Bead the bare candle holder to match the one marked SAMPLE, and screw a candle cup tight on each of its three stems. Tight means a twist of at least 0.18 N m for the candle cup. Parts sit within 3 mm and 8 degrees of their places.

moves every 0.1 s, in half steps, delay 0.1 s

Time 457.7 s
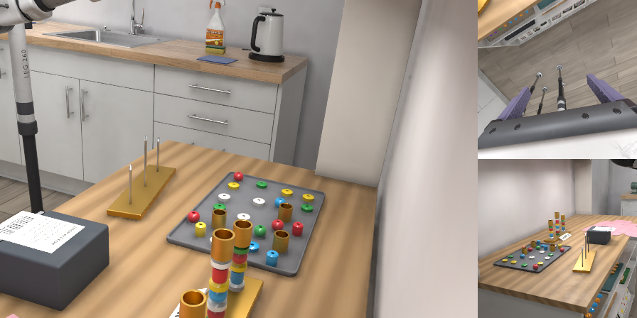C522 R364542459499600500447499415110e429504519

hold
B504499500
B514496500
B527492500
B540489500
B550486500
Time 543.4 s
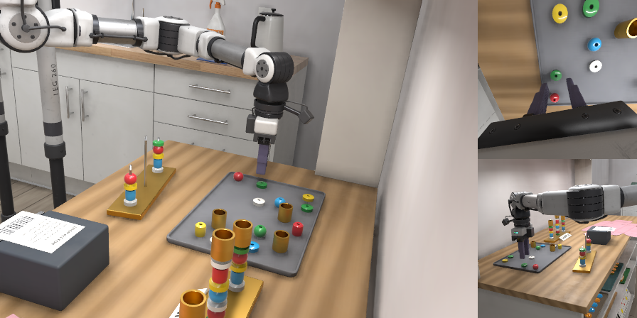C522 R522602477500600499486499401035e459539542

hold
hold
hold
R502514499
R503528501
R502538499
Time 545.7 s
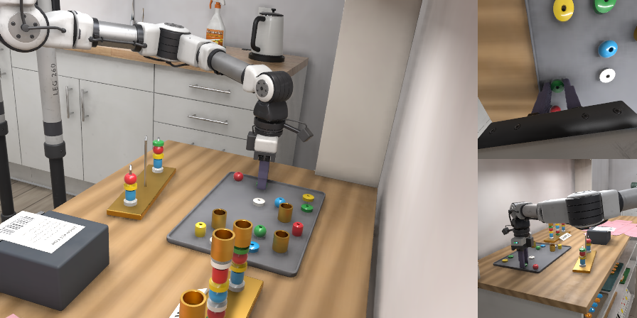C522 R523610477501600500486500401025e459541541

R475434484
R448440472
R425452459499500503500
R412464453e494488510
R409470447e496490505
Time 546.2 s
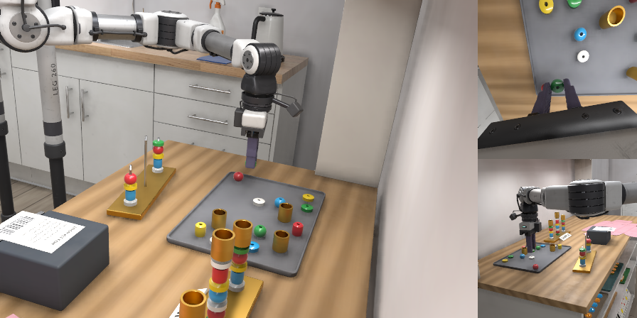C522 R510595470500600500486500401025e457534544

R407472448e500492500
R408472450
R408472450
R407472448
R409472447
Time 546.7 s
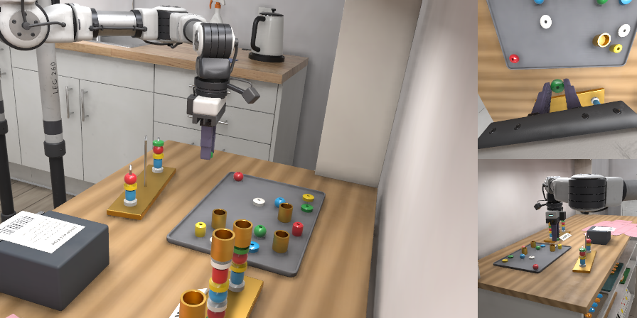C522 R485587457500600500486500401025e458531542

R409472447
R413472450
R419474453
R433480462
R447484470
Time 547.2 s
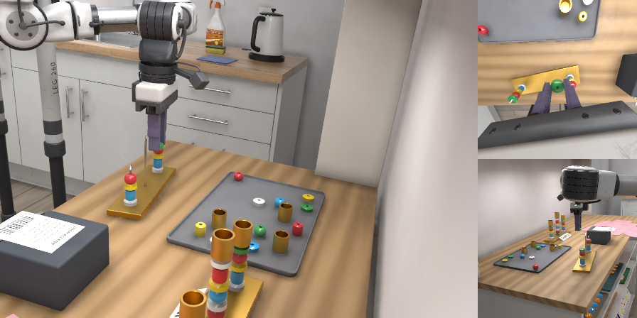C522 R462580443500600500486500401025e463526533

R463488479
R477492488
R490496494
R496500497
hold
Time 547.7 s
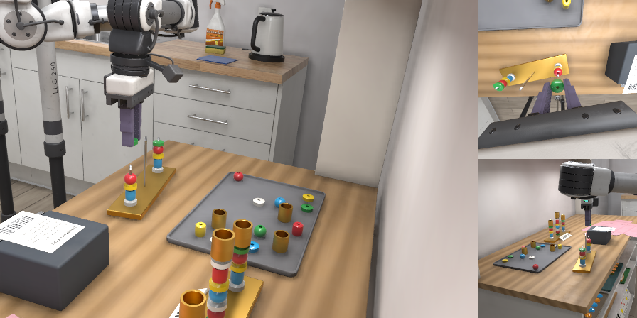C522 R455577440499600500485500401025e465524529

hold
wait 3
R500512500
R500526500
R500536500
R500540500499502498500
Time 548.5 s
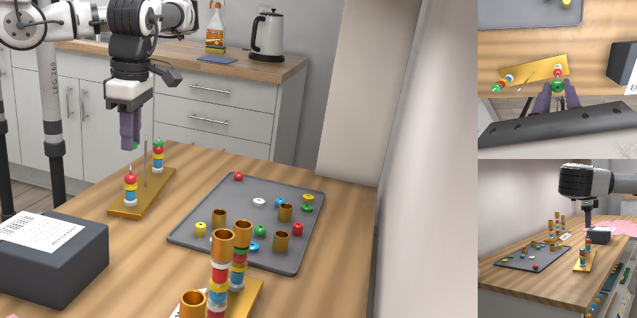C522 R455581439499600500486500401025e465527529

R500534500
R498526501
R498524501
R500524500
R500522500
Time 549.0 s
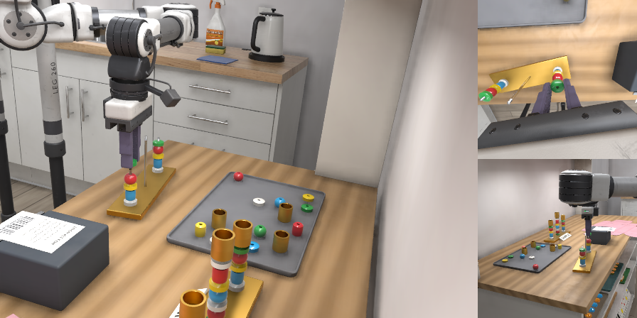C522 R455590440500600500485500401025e465530530

R502516499
R500510500
hold
R500500500
hold
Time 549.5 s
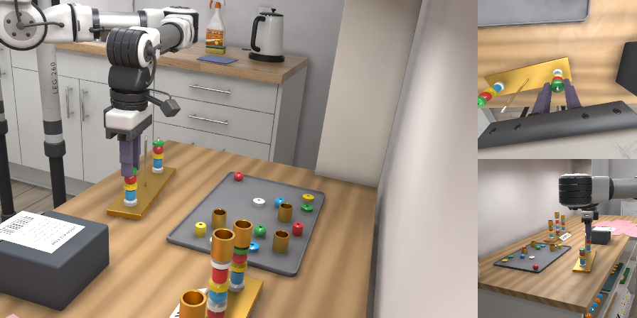C522 R455593439500600500485500401025e465531530

R500500500500500500514
R500500500500500500510
hold
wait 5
R500498500
R500484500
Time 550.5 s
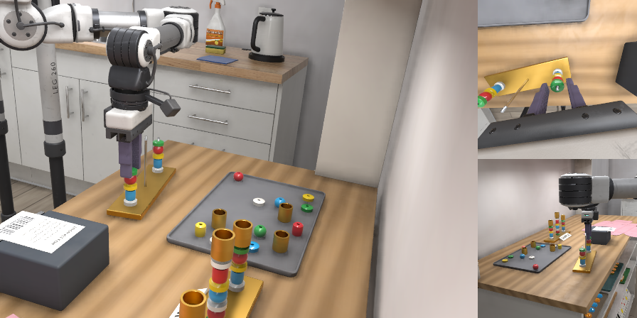C522 R455593439500600500485500401035e465531530

R503470501
R517460502
R538460506
R568478511
R589500512
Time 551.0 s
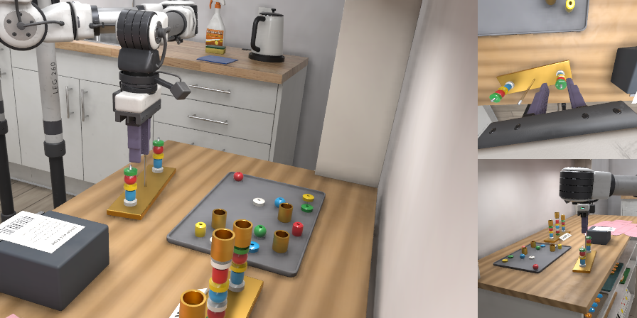C522 R463584441500600500485500401035e464527532

R602514515e497516506
R604520515e500518500
R604522515e503516496
R602522515e506512490
R602524515e510514481
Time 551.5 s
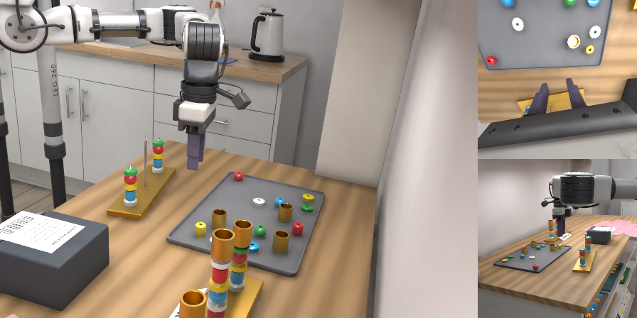C522 R491589445499600500485500401035e464531531

R604524515e511516478
R604526515e512512473
R604524514e516512466
R604522514
R604524514
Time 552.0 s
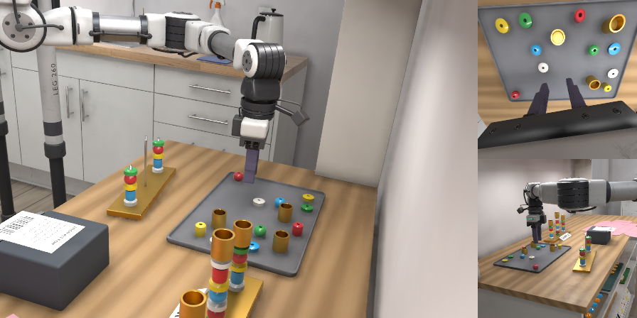C522 R519595449499600500485500401035e468535524

R601524513
R596522513
R584518511
R568514508
R546510504
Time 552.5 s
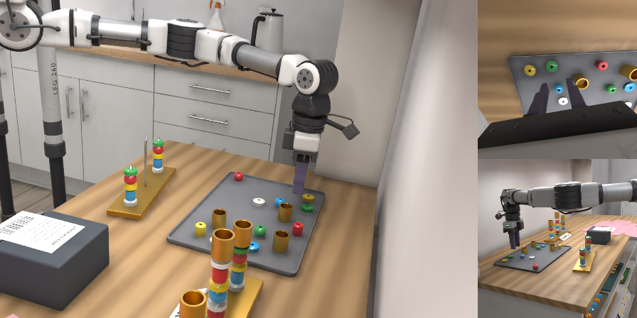C522 R542601452499600500485499401035e472538509

R529506502502498499500
R513504499
hold
R502500499
hold
hold
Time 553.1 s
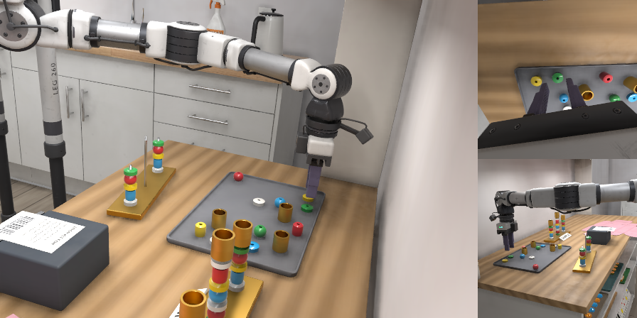C522 R546602452500600500486500401035e472538504

R500500500
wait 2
R498514501
R498528501
R500538500
R500538500
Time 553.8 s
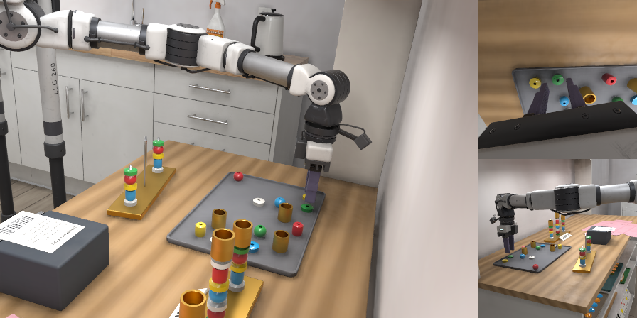C522 R546607452500600500486500401035e472540504

R500532500
R500522500
hold
hold
R500500500500500500486
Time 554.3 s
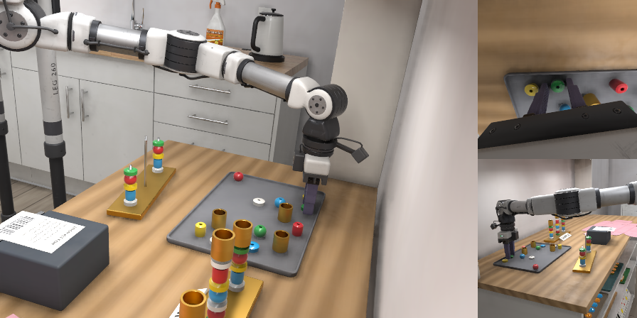C522 R546612452500600500486500401035e472543504

hold
hold
hold
hold
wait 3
R500484500
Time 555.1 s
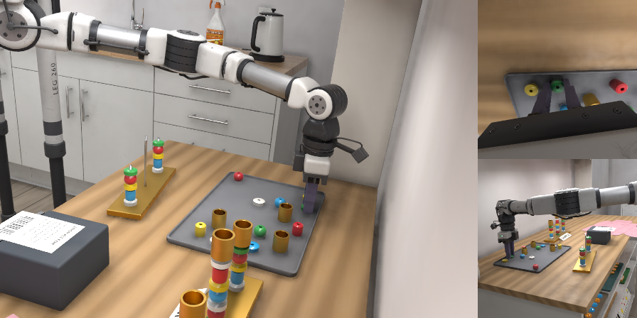C522 R546612452500600500486500401025e472543504

R497466499
R487444501
R471432502
R442436507
R415450508
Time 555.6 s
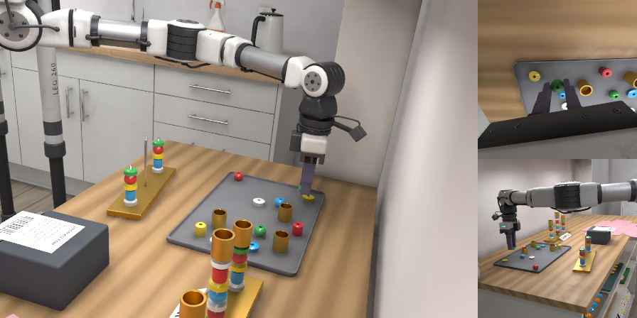C522 R539598453500600500486500401025e471536513

R400460510
R397464509
R397466509e472486568
R396468510e472492561
R396466510
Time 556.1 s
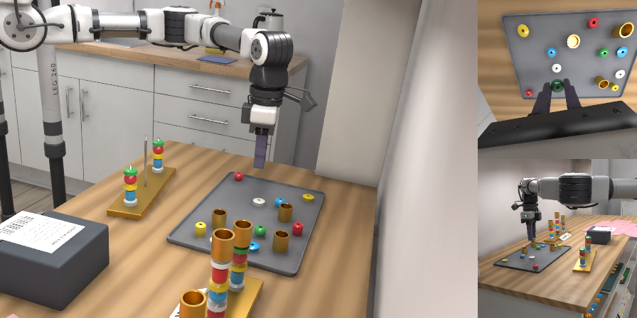C522 R512588455501600500486500401025e464531533

R396466510
R396468510
R396466507
R396466507
R397466509
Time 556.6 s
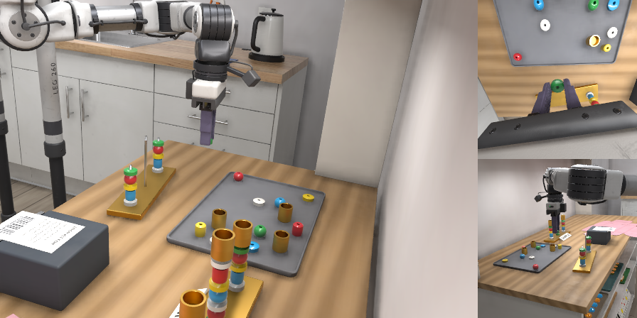C522 R484578458501600500486500401025e456525544

R400468510
R408470507
R423474506
R438480504
R458486503498500501500
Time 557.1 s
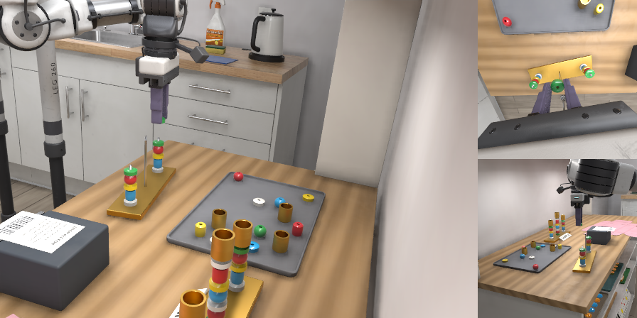C522 R462571460500600500485500401025e451521550

R475492500
R488496500
R496498500
hold
hold
hold
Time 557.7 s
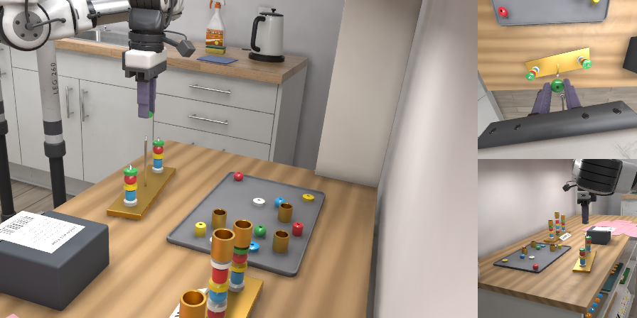C522 R458570461500600500485500401025e451520551

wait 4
R500514500
R499530498
R499540498
R500542500
R501534502
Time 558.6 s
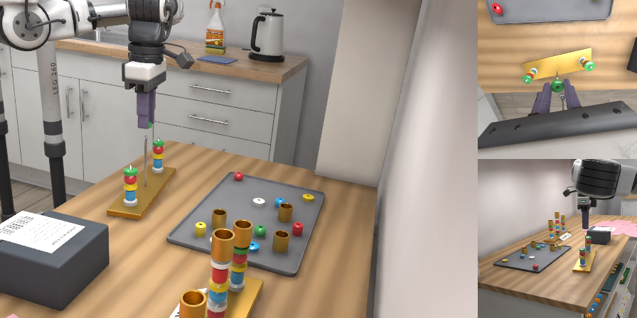C522 R458578460500600500485500401025e451524551

R500526500
R500530500
R500542500
R500558500
R500566500
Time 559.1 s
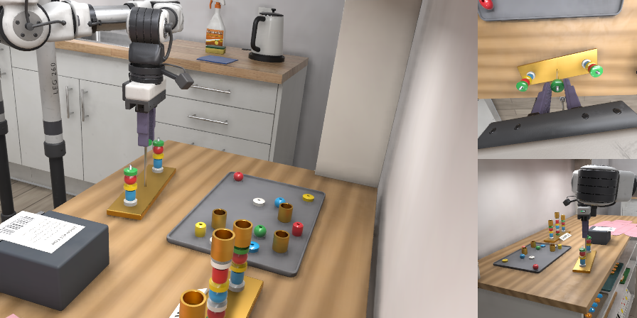C522 R458588460500600500486500401025e452529551

R500562500
R500552500
R500536500
R499522498
R500512500
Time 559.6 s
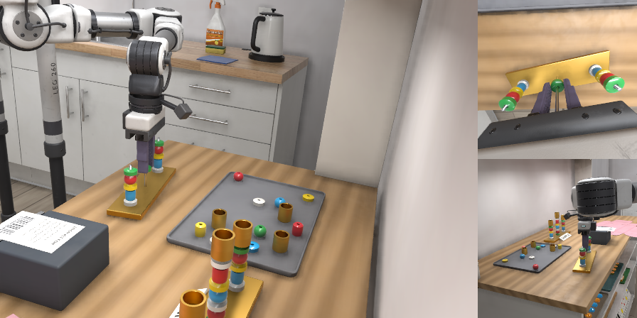C522 R458601460500600500486500401025e452535551

hold
R500500500
hold
R500498500500502500515
R500500500500502500510
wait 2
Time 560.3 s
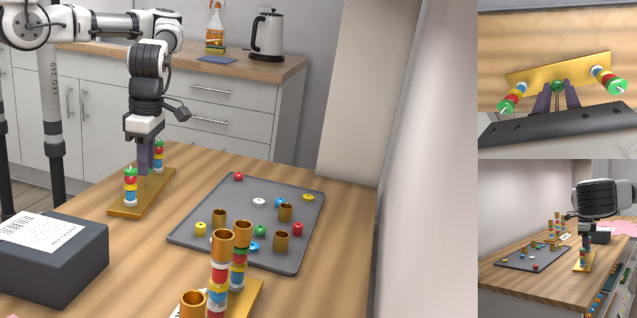C522 R458601460500600500485500401029e452535551

hold
hold
R500496500
R500484500
R500468500
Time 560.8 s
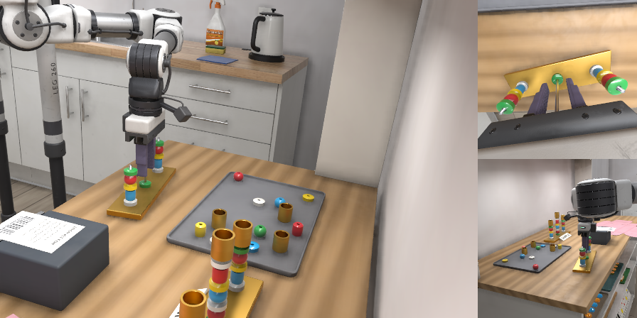C522 R458601460500600500485500401035e452534551

R500442500
R500420500e498464496
R502414499e497462499
R508420502501500502493e497466499
R531442515
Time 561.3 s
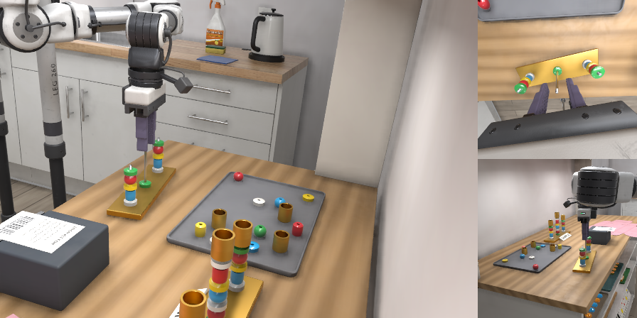C522 R459582460500600500485500401035e451525551

R553470526500502500500
R574502535500504500500
R586526539500504500500
R587542541500504500500
R586550539502504499500
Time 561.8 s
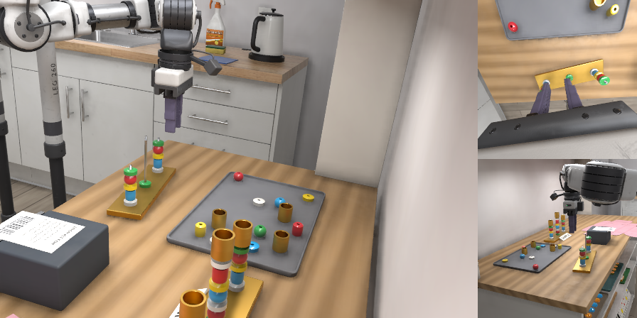C522 R476580468499600500482499402028e448528555

R583556539502506499500
R583556539499506498500
R580554538499506498500
R577552535
R567546529502504499500
